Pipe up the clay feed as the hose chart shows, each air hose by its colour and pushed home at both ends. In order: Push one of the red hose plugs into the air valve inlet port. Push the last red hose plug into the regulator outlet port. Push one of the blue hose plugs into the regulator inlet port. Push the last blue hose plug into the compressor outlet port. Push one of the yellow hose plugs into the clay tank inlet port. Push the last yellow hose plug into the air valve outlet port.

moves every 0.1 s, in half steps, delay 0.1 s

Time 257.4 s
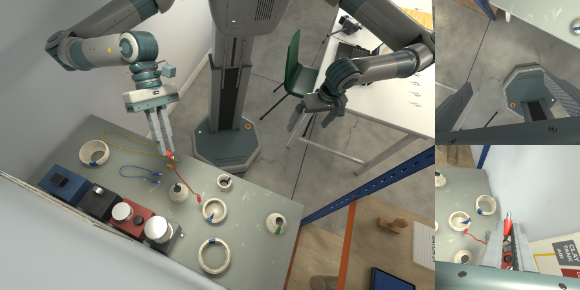C561 R469638318521572434430464439014e387620403 L592677368500600500401500485128e669614402

R417542502508492500500
R427548502508492500500
R434542502508494500500
R437536503506496500500
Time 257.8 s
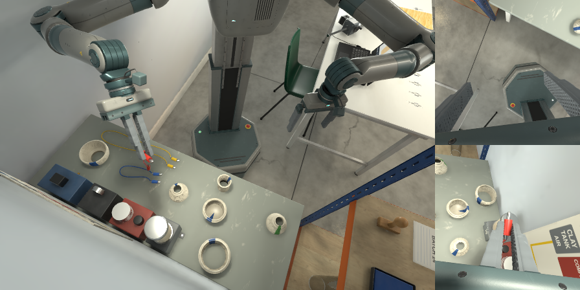C561 R454645318525575438433467434014e377612417 L592677368500600500401500485128e669614403

R446534503506496500500
R460542504508496500500
R476550504510498501500
R488552505510500501500
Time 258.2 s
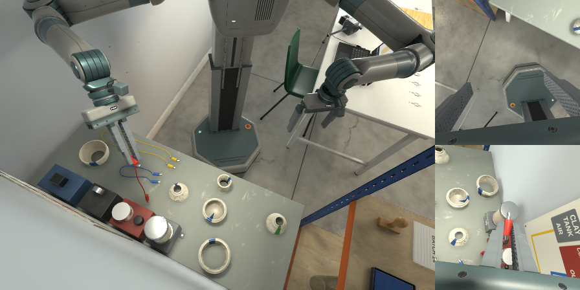C561 R444651317527577442435470430014e374606424 L592677368500600500401500485128e669614402

R495546505510500502500
R495532505
R492522506506502501500
R486518507504504499500
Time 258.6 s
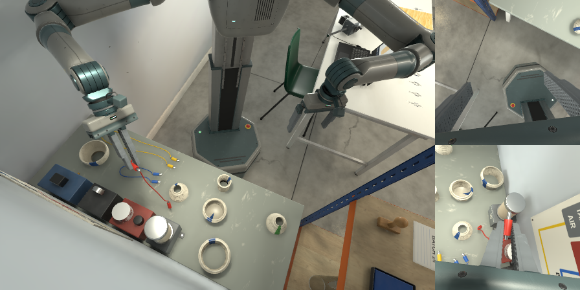C561 R442660318527580447435474428014e374608423 L592677368500600500401500485128e669614402

R479522509504508499500
R470528511507512498500
R464534514507516498500
R459536514509518496500
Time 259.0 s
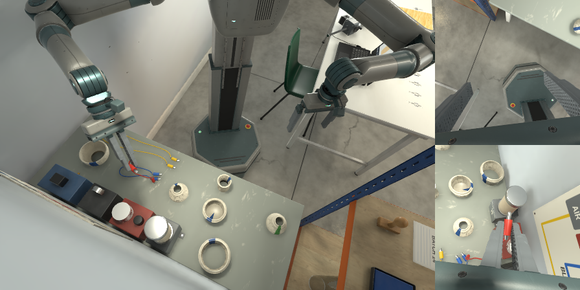C561 R438664319525582448432477430014e374608424 L592677368500600500401500485128e669614402

R457540516509520496500
R446546517509526496500
R433556520511532497500
R422566524514540495500
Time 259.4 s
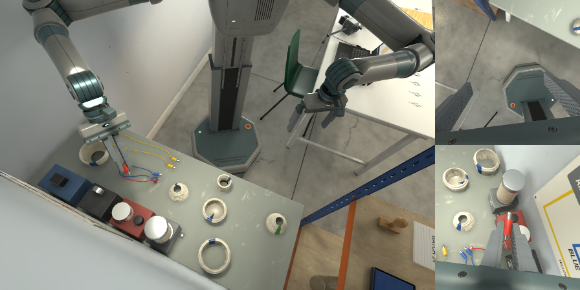C561 R430672321521584450424482438014e372605427 L592677368500600500401500485128e669614402

R415572526514544495500
R413574528514546493500
R410574531514548493500
R404574538514552493500
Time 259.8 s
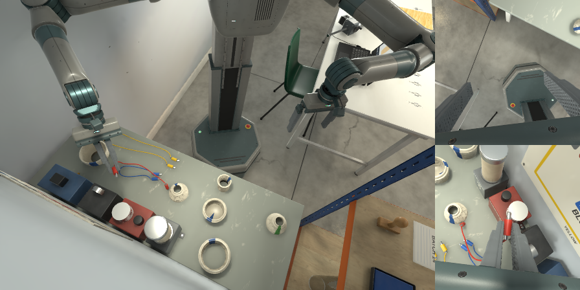C561 R416684324512587453410490458014e371603430 L592677368500600500401500485128e669614402

R399574543512556495500
R397574550512558495500
R400572553512558495500
R404566554509556496500
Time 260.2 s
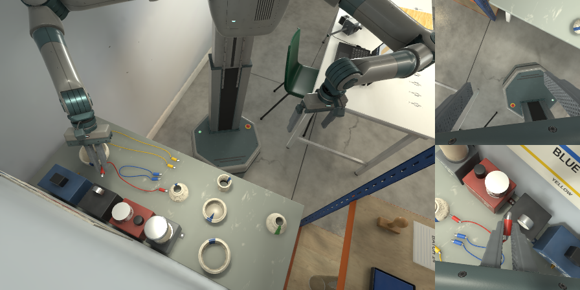C561 R399698331502591458401496488014e371601432 L592677368500600500401500485128e669614402

R413560550509552496500
R427548545507544498500
R440538541505536497500
R449530539502530499500
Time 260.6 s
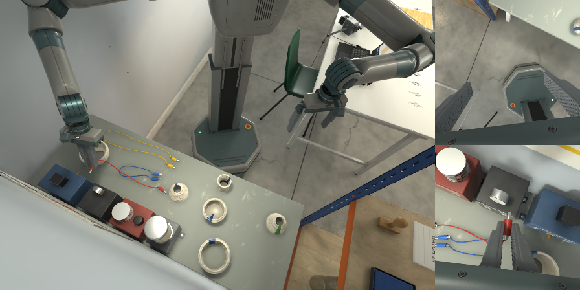C561 R383709339492593464402499520014e370600433 L592677368500600500401500485128e669614403

R453526538502528499500
R461520533502524499500
R468516529502520499500
R479508517502512500500
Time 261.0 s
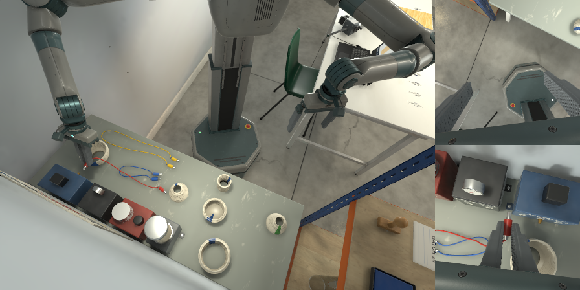C561 R374715345487594467407500537014e370599434 L592677368500600500401500485128e669614403

R491502510
hold
hold
hold
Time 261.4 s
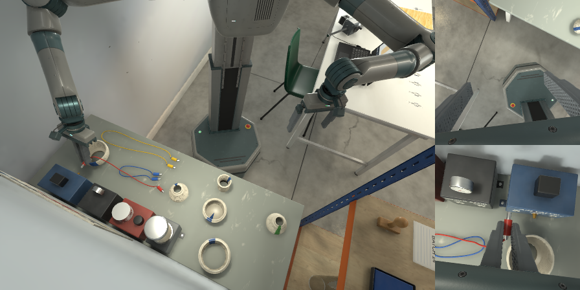C561 R371716347486594469409500541014e370599434 L592677368500600500401500485128e669614403

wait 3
R502496500
hold
hold
R503496503
hold
hold
R488524505
R476556506498500500500
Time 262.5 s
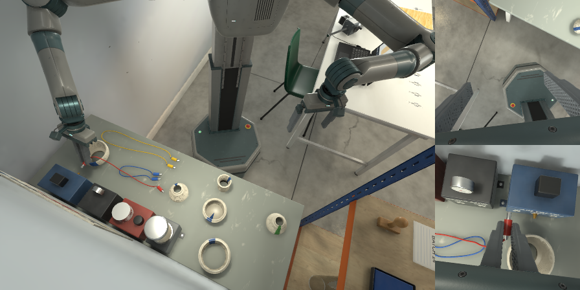C561 R372716347485594469409500541014e370599434 L592677368500600500401500485128e669614403

R466592504
R463608501
R472606495498502501500
R483594494
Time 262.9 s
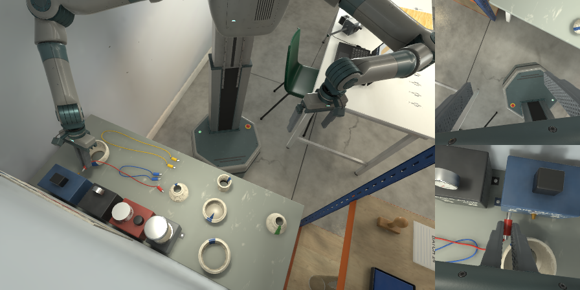C561 R367729347486594469409501541014e372610433 L592677368500600500401500485128e669615402

R493578494
R499564498
R502540500
R502518500
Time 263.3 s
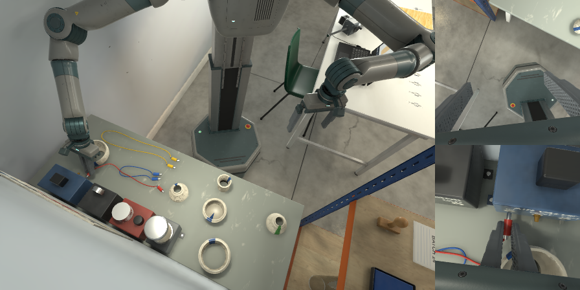C561 R364744346486594468409500542014e376624432 L592677368500600500401500485128e669614403

hold
hold
hold
R500498498500498500500
